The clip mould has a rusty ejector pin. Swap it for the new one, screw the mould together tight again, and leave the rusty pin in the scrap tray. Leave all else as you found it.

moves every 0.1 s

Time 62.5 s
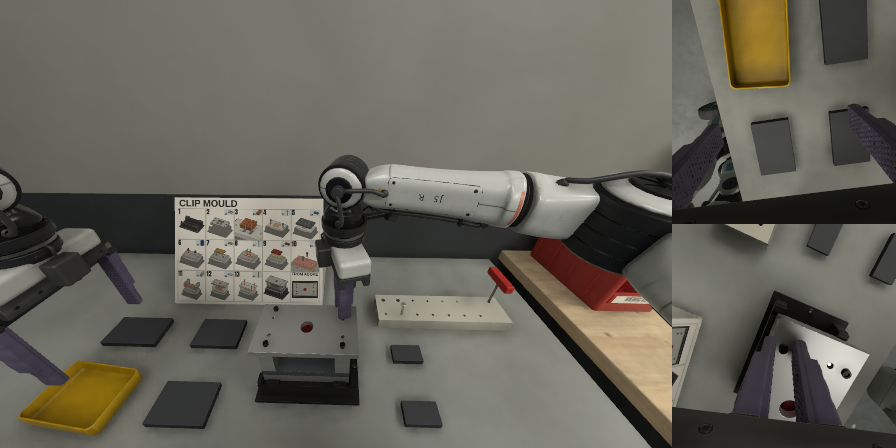C531 R509596325499600501513501401017e580530300 L405592309501600500503500600128e371529243

R500500500500553500500
R500500500500552501500
R500500500500552501500
R500500500500552500500
R500500500500552500500
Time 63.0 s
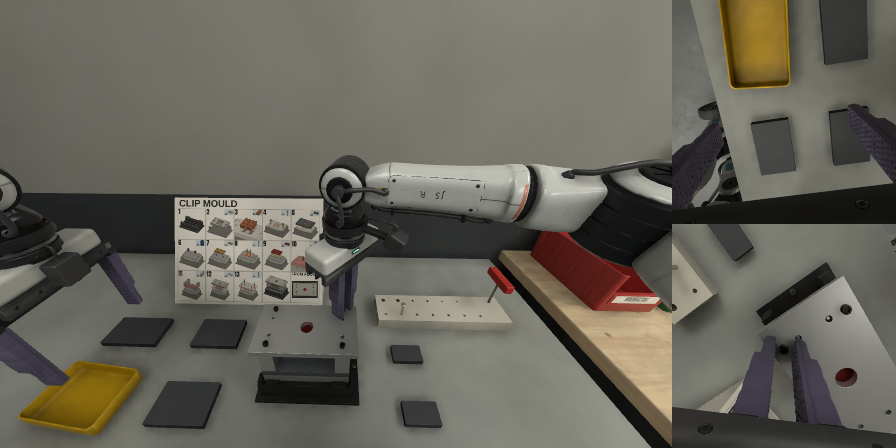C531 R508596325500600501423501436017e579527299 L405592309501600500503500600128e371529243

R500500500500553500500
R500500500500553500500e499491498
R499500500500552500500
R500500500500552500500
R500500500500552500500
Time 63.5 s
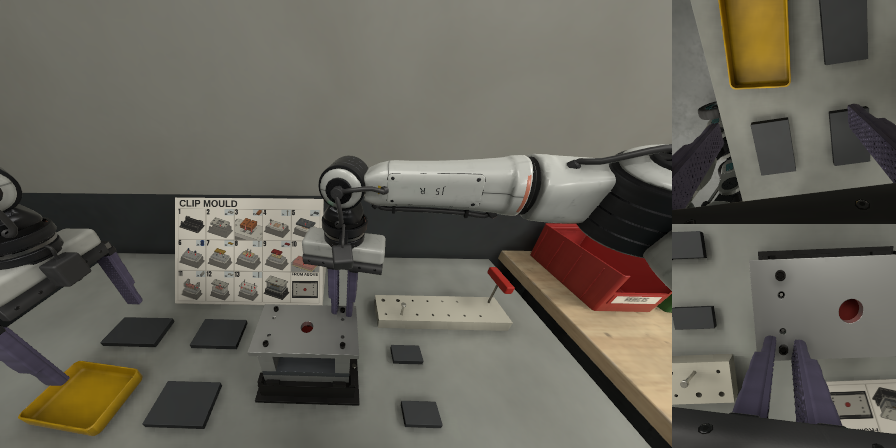C531 R508596326501600501405500531017e579523299 L405592309501600500503500600128e371529243

R500500500500552500500
R500500500500552500500
R500500500500553500500
R500500500500553500500e497489497
R500501500500549500500
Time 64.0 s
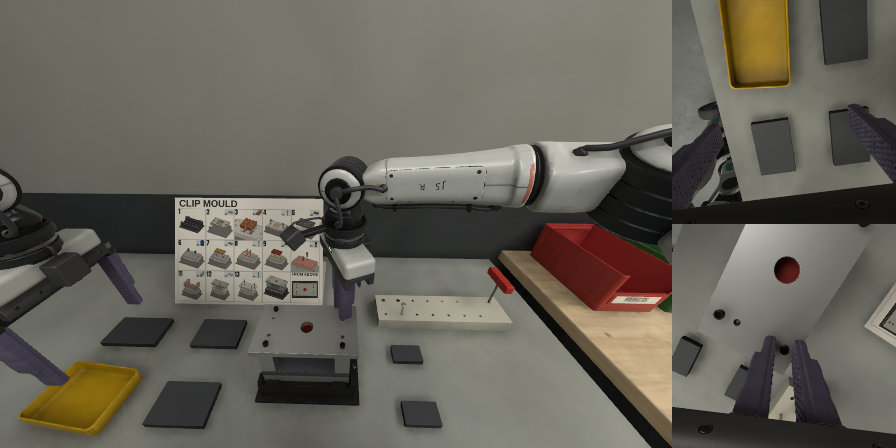C531 R508596327501600500474500597017e578519297 L405592309501600500503500600128e371529243

R500500500500530500500
hold
hold
R500500500500500500483
hold
hold
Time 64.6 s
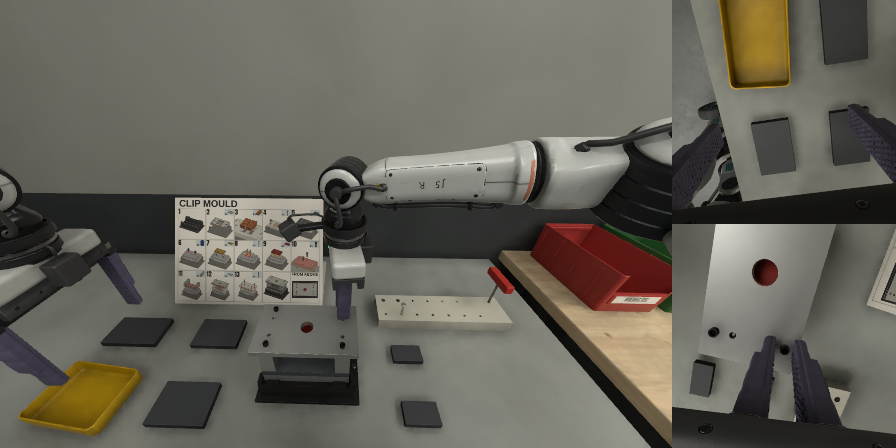C531 R509596327501600500492500600017e577518297 L405592309501600500503500600128e371529243

hold
hold
hold
R500500500500496500500
R500500500500477500500
R500500500500458500500
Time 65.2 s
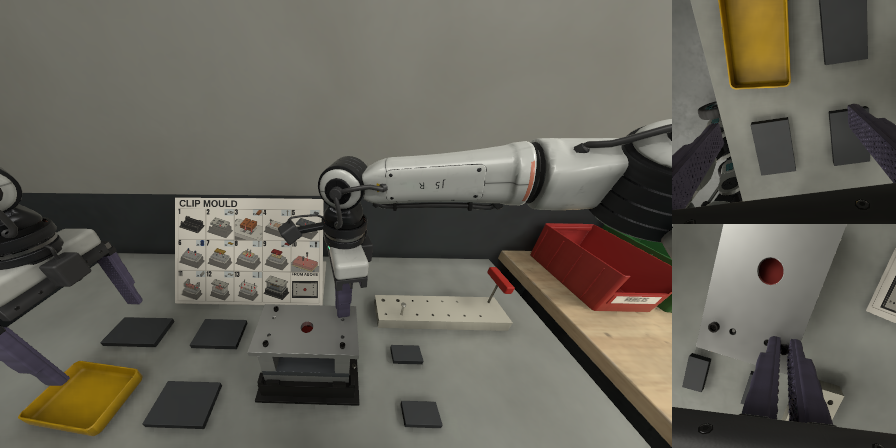C531 R508596327501600500476500597009e578518297 L405592309501600500503500600128e371529243

R500500500500450500500
R500500500500448500500
R500500500500448500500
R500500500500448500500
R500500500500447500500
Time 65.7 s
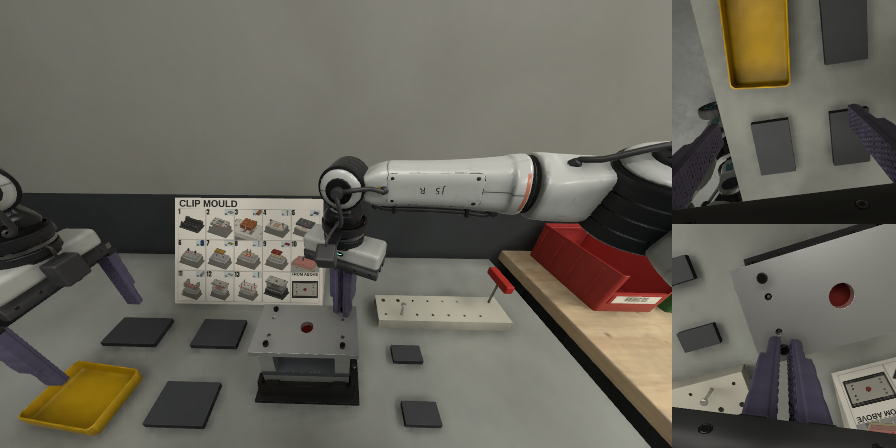C531 R508596326501600501406501534009e579523299 L405592309501600500503500600128e371529243

R500499500500447500500
R500500500500448500500
R500500500500448500500
R500500500500448500500e500504501
R499500500500448500500
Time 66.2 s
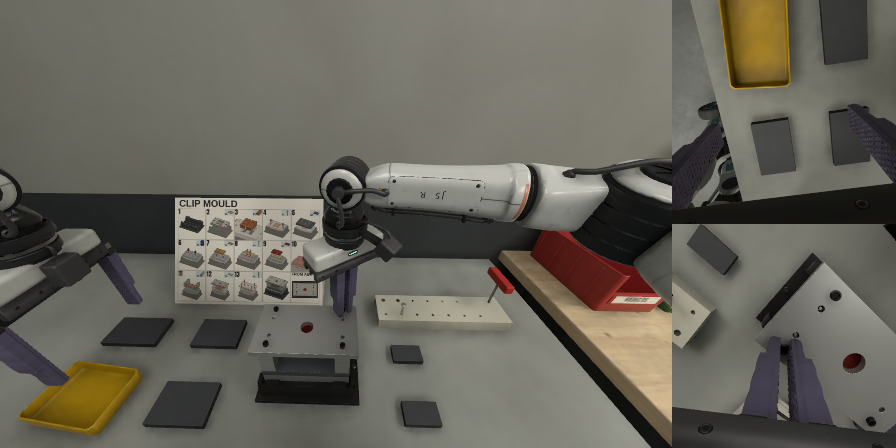C531 R508596325500600502415501447009e580527299 L405592309501600500503500600128e371529243

R499500500500447500500
R499500500500447500500
R499500500500448500500
R500500500500448500500
R499500500500448500500
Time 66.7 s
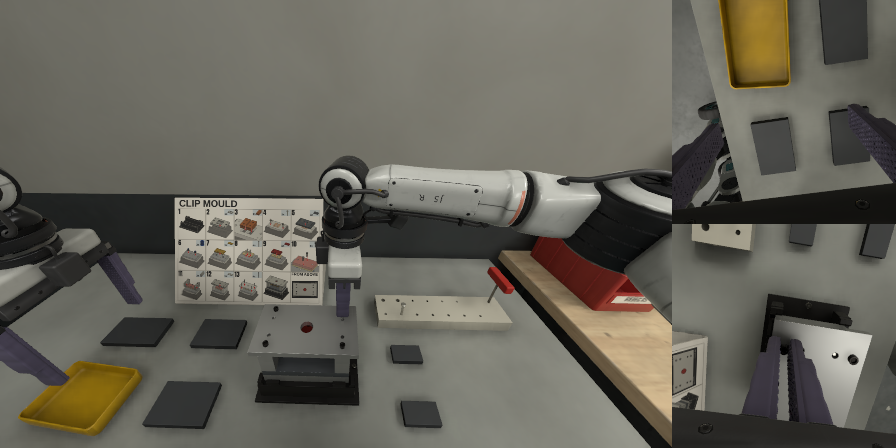C531 R509596325499600501509501400009e580530300 L405592309501600500503500600128e371529243

R499500500500448500500
R499500499500447500500
R499500499500447500500e500501500
R500499499500448500500
R500499499499448500500
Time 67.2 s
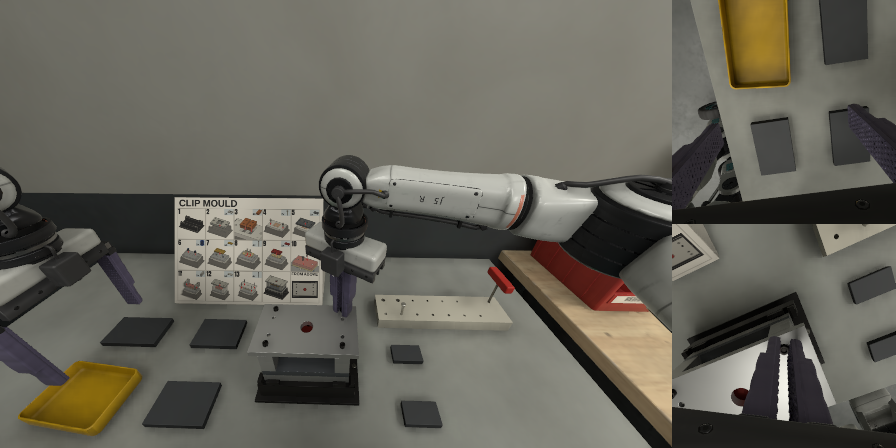C531 R510596326499600500589501454009e580532300 L405592309501600500503500600128e371529243

R500499500499447500500
R499499500500447500500
R499499500501448500500
R500499500500448500500
R500499500500448500500
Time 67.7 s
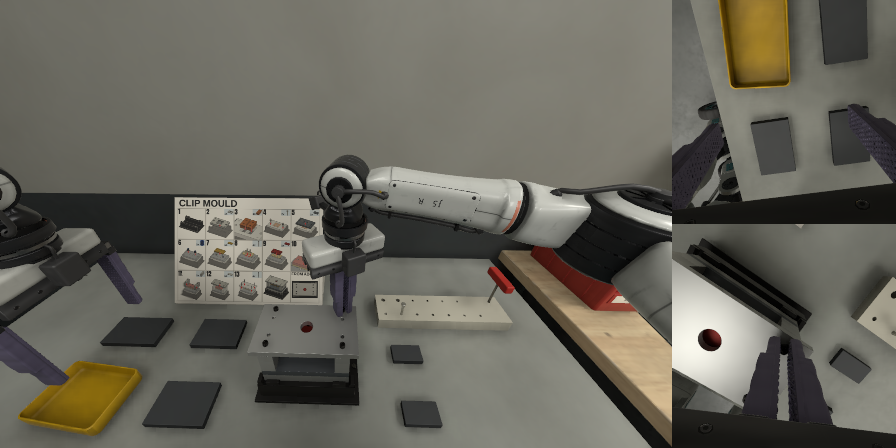C531 R510596326500600499591501541009e579534301 L405591309501600500503500600128e371529243

R499499500500451500515
R499499500500470500508
R499499500500490500500
hold
hold
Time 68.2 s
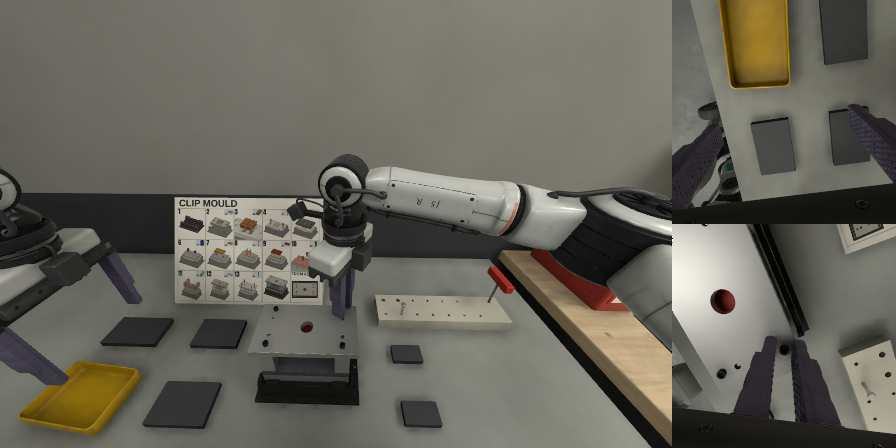C531 R509595327500600499554501584017e579535301 L405592309501600500503500600128e371529243

hold
R501500500
hold
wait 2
R500500500500522500500
R500500500500544500500e501494499
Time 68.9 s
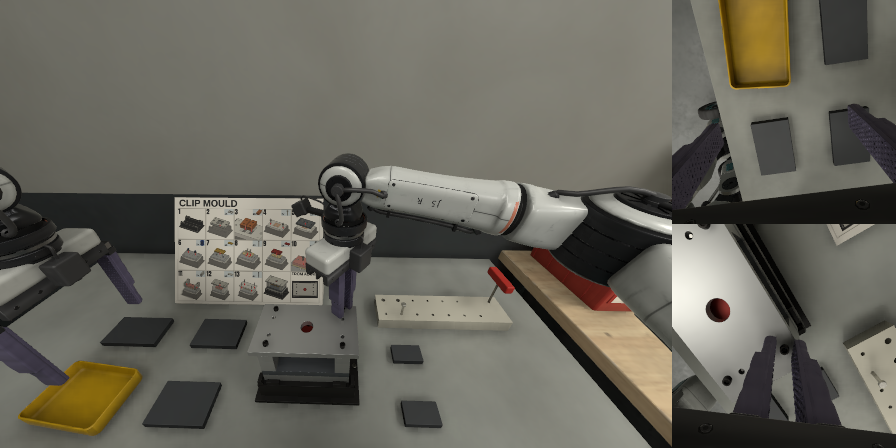C531 R509595327500600499565501576017e579535301 L405592309501600500503500600128e371529243

R501501500500552500500
R500500500500553500500
R500500500500553500500
R500500500500552500500
R500500500500552500500
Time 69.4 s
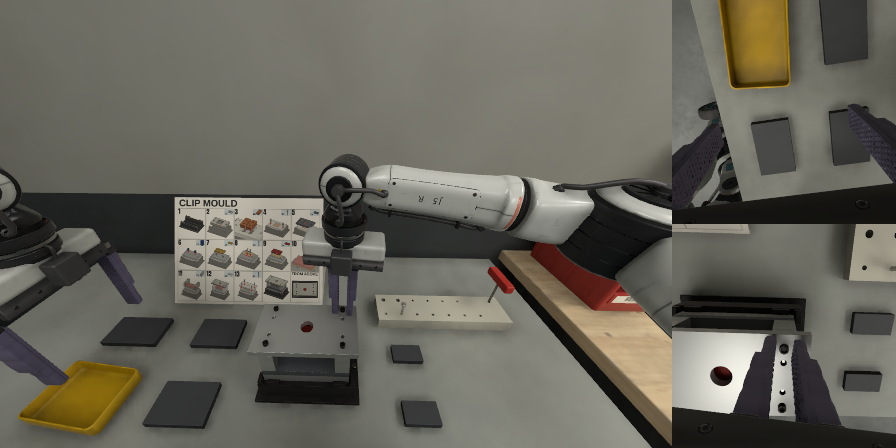C531 R510596326499600499597500476017e580533300 L405591309501600500503500600128e371529243

R500500500500552500500
R500500500500553500500
R500501500500553500500
R500501500500552500500
R500500500500552500500e500493499
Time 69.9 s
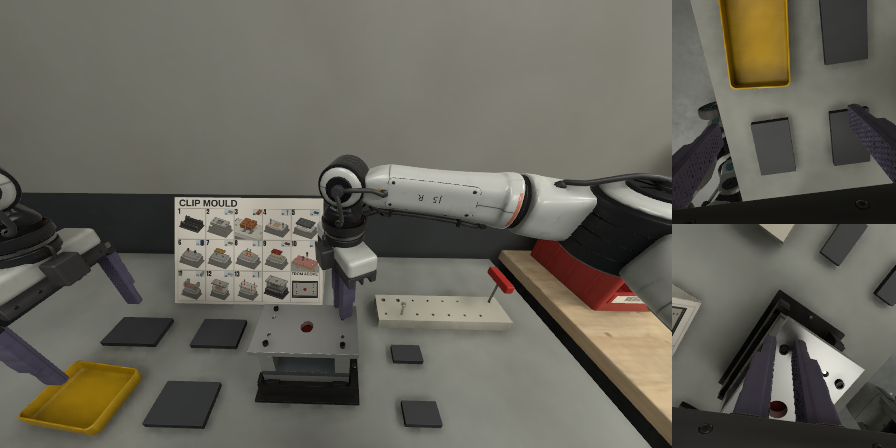C531 R510596325499600500541500409017e579531300 L405591309501600500503500600128e371529243

R500500500500553500500
R500500500500553500500
R500500500500552500500
R500500500501552500500
R500500500501552500500
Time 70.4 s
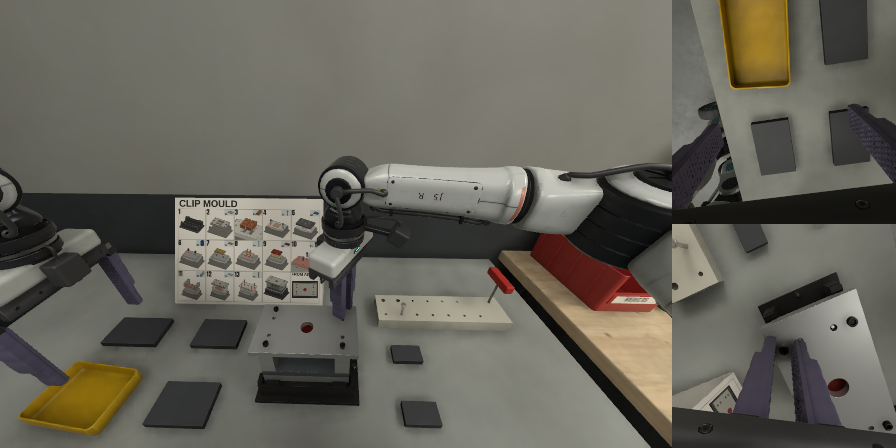C531 R509596325500600501445501417017e579528300 L405592309501600500503500600128e371529243

R500500500500553500500
R500500500500553500500e499491498
R500500500500552500500
R500500500500552500500
R501500500500553500500
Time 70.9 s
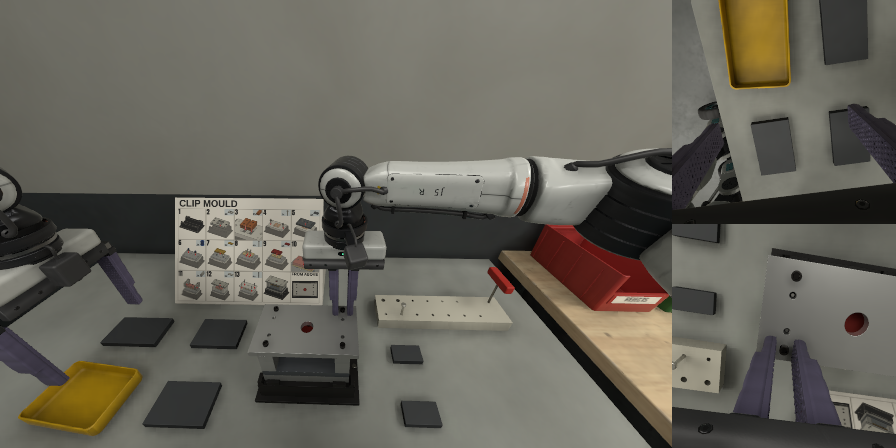C531 R508596326501600501401501512017e579524299 L405592309501600500503500600128e371529243

R500500500500553500500
R500500500500552500500
R500500500500552500500
R500500500500552500500
R500500500500552500500e498489497
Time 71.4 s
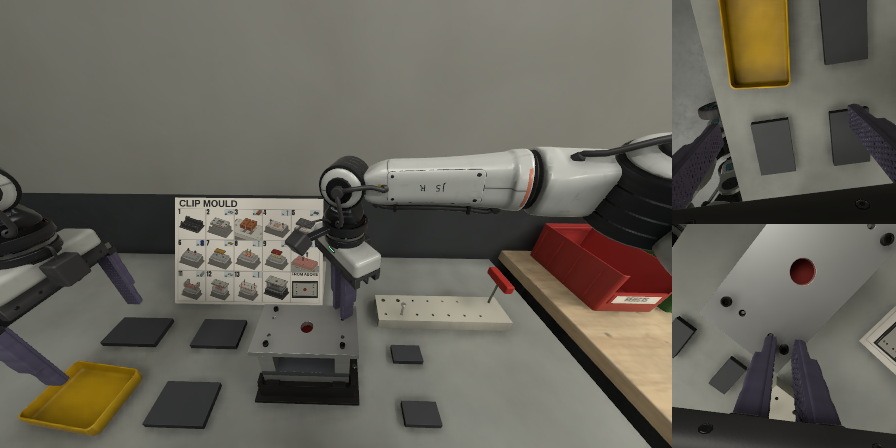C531 R508596326501600500457501590017e578521298 L405592309501600500503500600128e371529243

R501500499500549500500
R500500500500530500500
R500500500500510500500
hold
R500500500500500500483
hold
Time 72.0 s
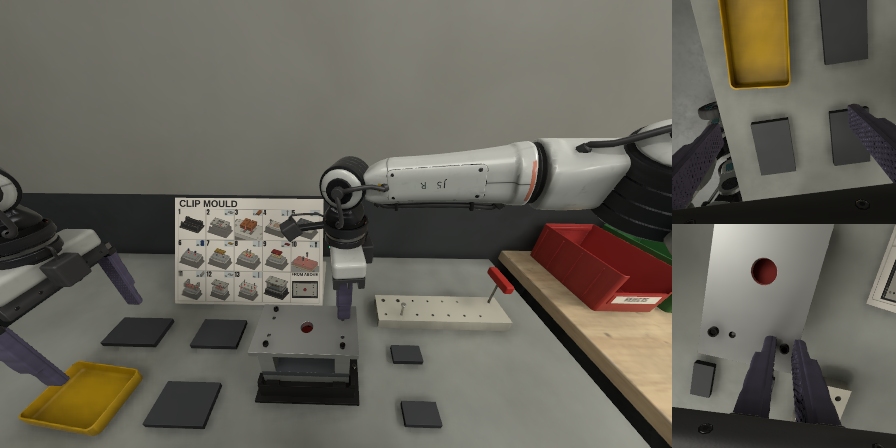C531 R509596327501600500493501600017e578518297 L405592309501600500503500600128e371529243

hold
hold
hold
hold
R500500500500496500500
R500500500500478500500
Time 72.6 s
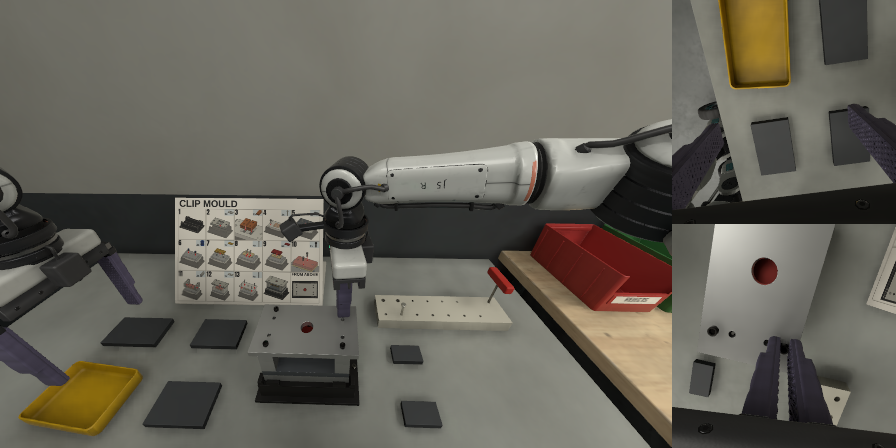C531 R509596327501600500490500600009e578518297 L405592309501600500503500600128e371529243

R500500500500458500500
R500500500500449500500
R500500499500448500500
R500500499500448500500
R500500499500447500500
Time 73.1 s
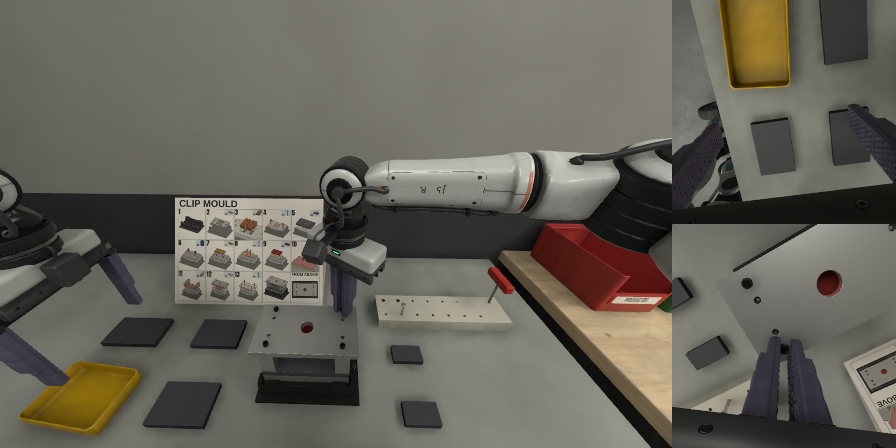C531 R508596326501600501415500553009e579523298 L405592309501600500503500600128e371529243

R501500499500447500500
R501500499500447500500
R501500498500448500500
R501500498500448499500
R501500498499447499500
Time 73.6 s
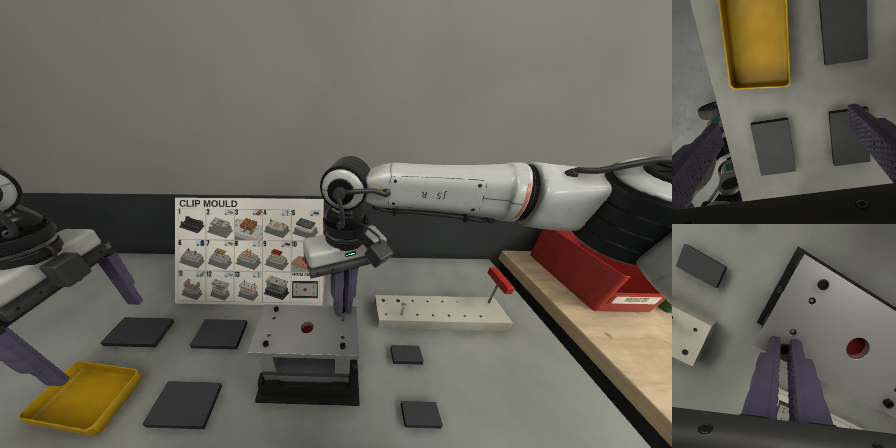C531 R508596325500600502406500466009e580527299 L405592309501600500503500600128e371529243

R501500498499447499500
R501500499500447500500e501502500
R501500499500448500500
R502500499500448499500
R502500499500447499500
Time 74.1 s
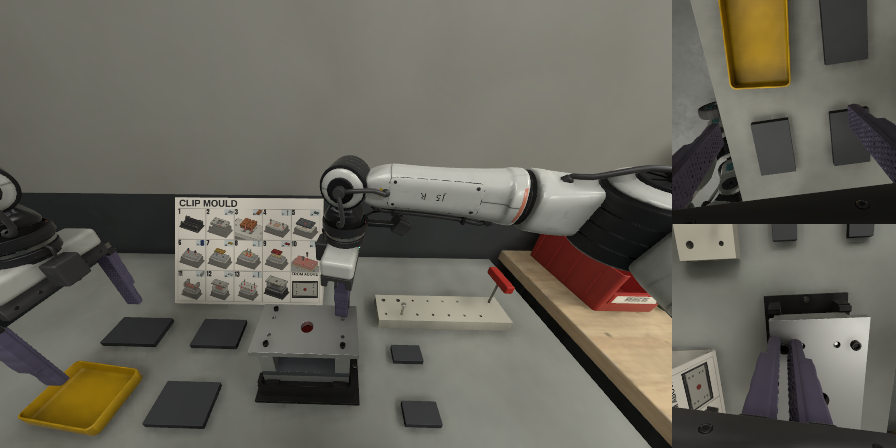C531 R509596325499600501488501401009e580529300 L405592309501600500503500600128e371529243

R502500499500447499500
R502500499500448499500
R501500500500448499500
R501500500499447499500
R501499500500447499500
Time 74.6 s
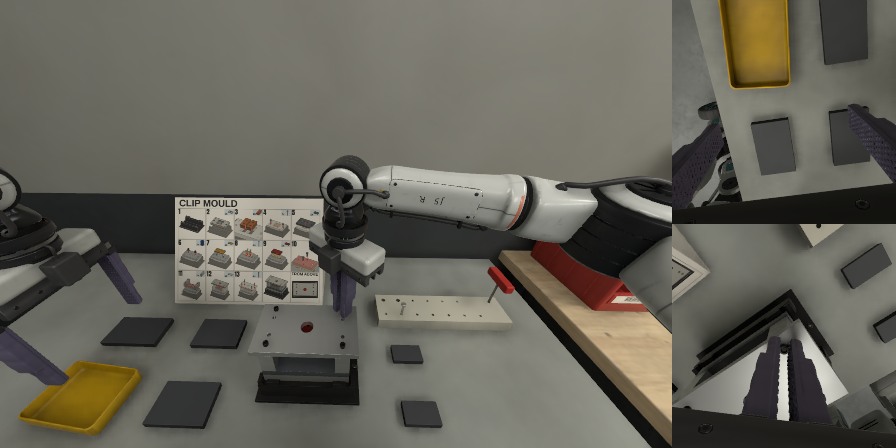C531 R510596325498600500571501430009e580532300 L405592309501600500503500600128e371529243

R501499500500448500500
R501499500500448500500
R500499500500447500500
R500499500500447500500e499498500
R500499500500448500500
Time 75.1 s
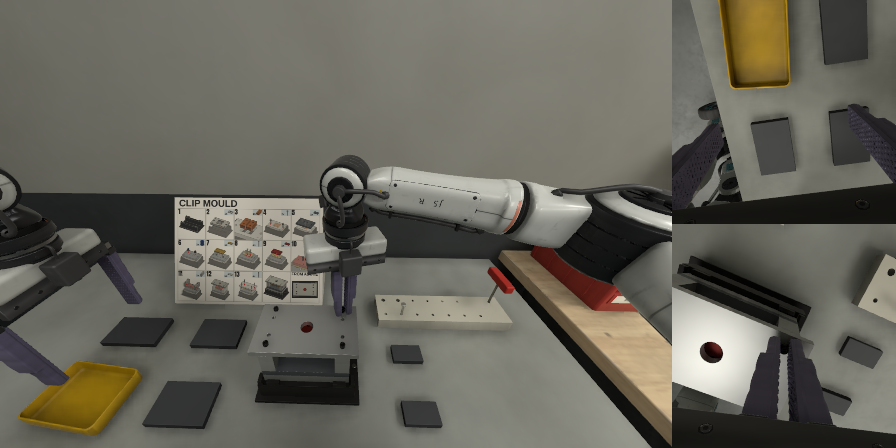C531 R510596326499600498595501532009e580534300 L405592309501600500503500600128e371529243

R500499500501448500500
R500499500501451500514
R500499500500469500508
hold
hold
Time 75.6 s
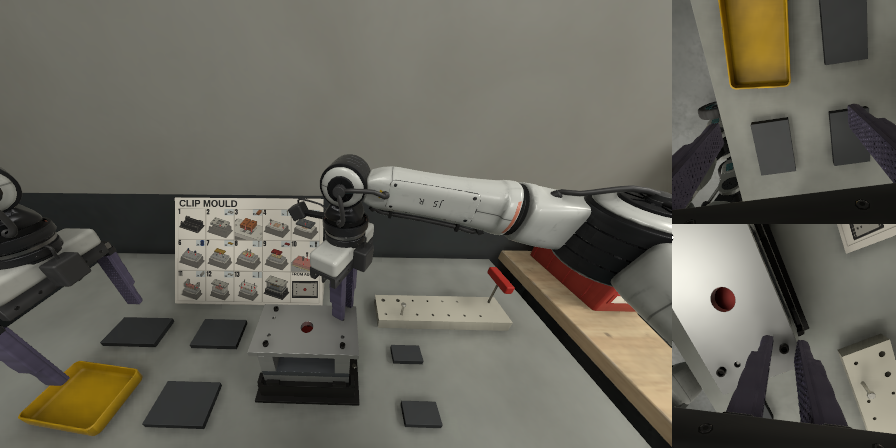C531 R509596327500600499554501584018e580535301 L405592309501600500503500600128e371529243

hold
hold
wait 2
R500500500500522500500
R500500500500545500500
R500500500500552500500
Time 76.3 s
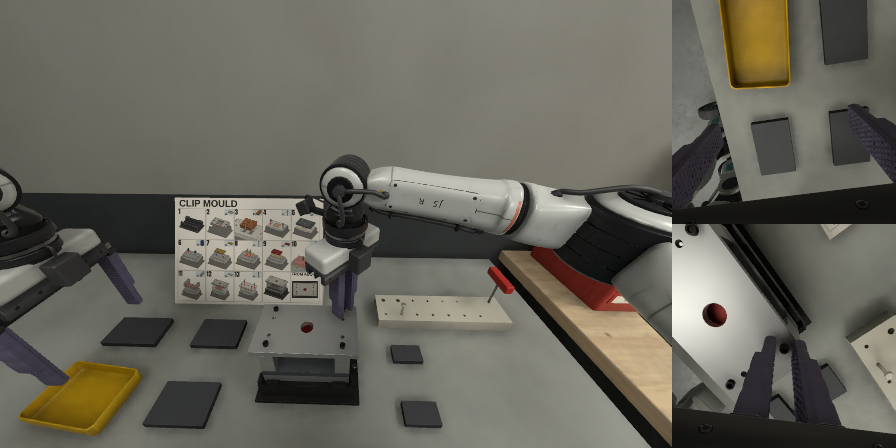C531 R510596326500600499579501562017e580534301 L405592309501600500503500600128e371529243

R500500500500552500500
R501500500500553500500
R501501500500553500500
R500501500500552500500
R499500500500552500500
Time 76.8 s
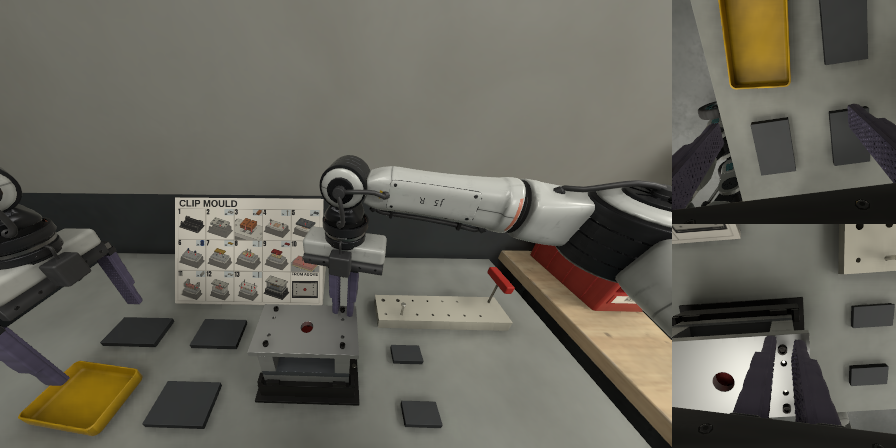C531 R510596326499600500594501467017e580533300 L405592309501600500503500600128e371529243

R499500500500553500500e500494499
R500500500500553501500
R500500500500552501500
R500500499500552500500
R500500499500553500500
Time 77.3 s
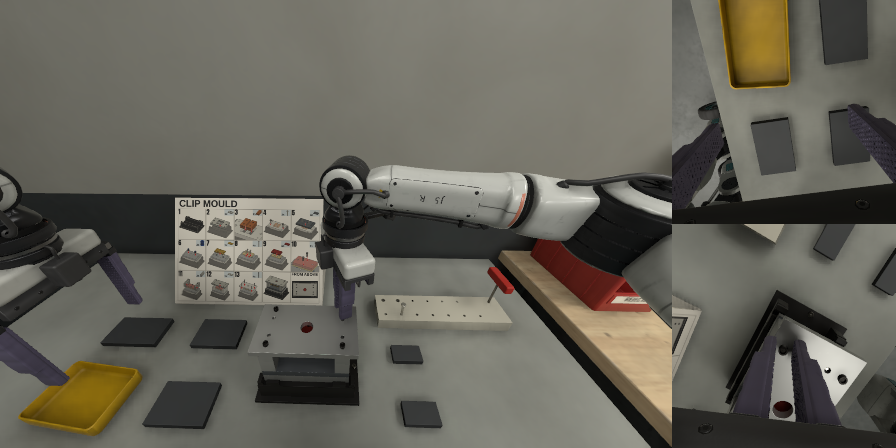C531 R510596325499600501522501403017e580531300 L405592309501600500503500600128e371529243

R500500500500553500500e499493499
R500500500500552500500
R500500500500552500500
R500501500500552500500
R500500501500553501500
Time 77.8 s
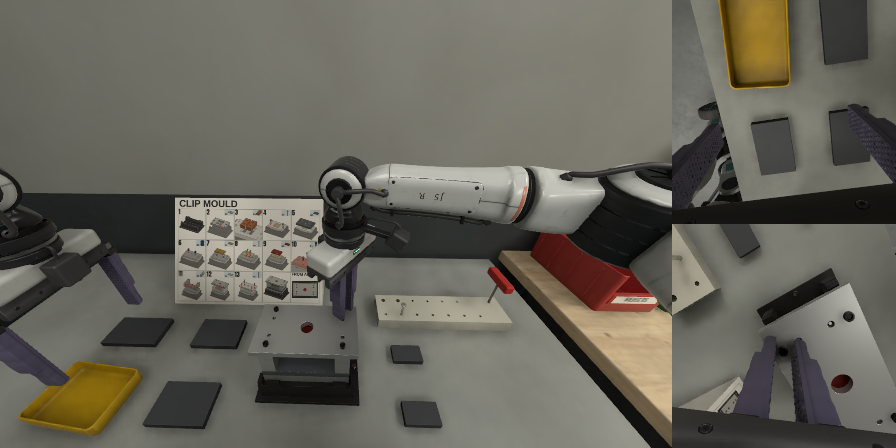C531 R509596325500600501430501429017e579528300 L405592309501600500503500600128e371529243

R500500500500553501500
R500500500500552500500e499491498
R500500500500552499500
R500500500500553500500
R500500500500553500500
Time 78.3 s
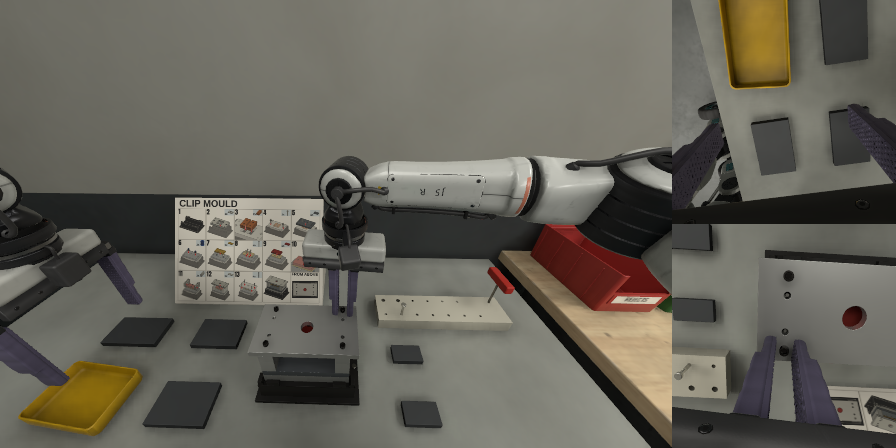C531 R508596325501600501402500522017e579524299 L405592309501600500503500600128e371529243

R500500501500552500500
R500500500500552500500
R500500499500553500500
R500500500500553500500
R500500500500549500500
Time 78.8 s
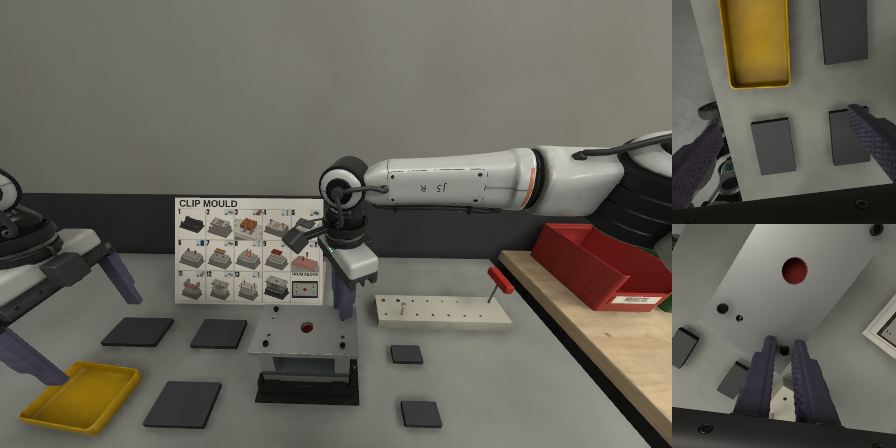C531 R508596326501600500466500594017e578520298 L405592309501600500503500600128e371529243

R500500500500530500500
R500500500500510500500
hold
R500500500500500500483
hold
hold
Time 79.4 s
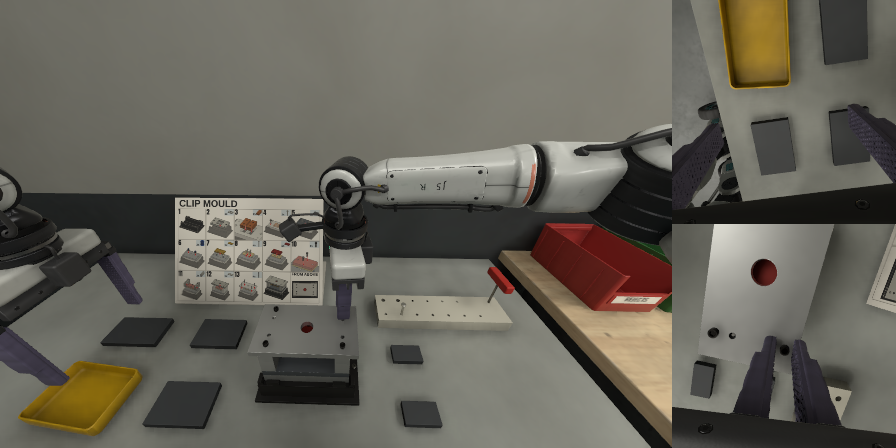C531 R509596326501600500493500600017e578519297 L405592309501600500503500600128e371529243

hold
hold
hold
R500500500499496500500
R501500500499477500500
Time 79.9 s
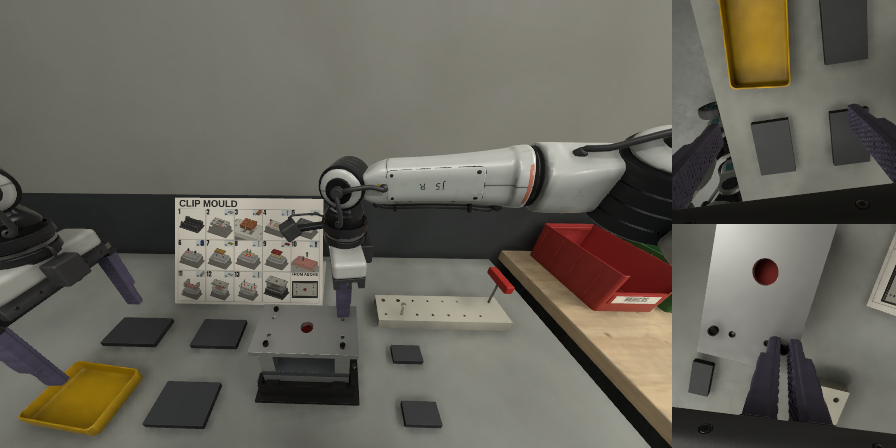C531 R509596327501600499486501599009e578519298 L405592309501600500503500600128e371529243

R501500499500458500500e502504501
R501500499500449500500
R501500499500447500500
R501500499500448500500
R501500499500448500500
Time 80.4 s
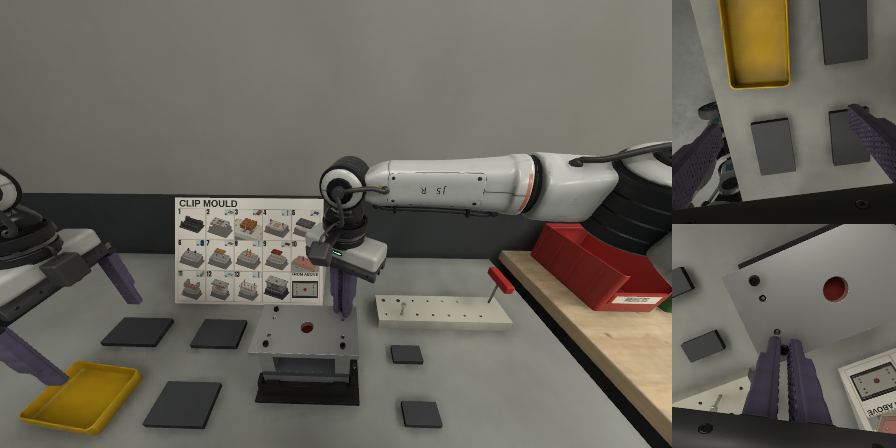C531 R508596326501600501410500544009e579523298 L405592309501600500503500600128e371529243

R501500499500447500500
R501499499500447500500
R501499499500448500500
R500499499500448500500
R500499499500447500500
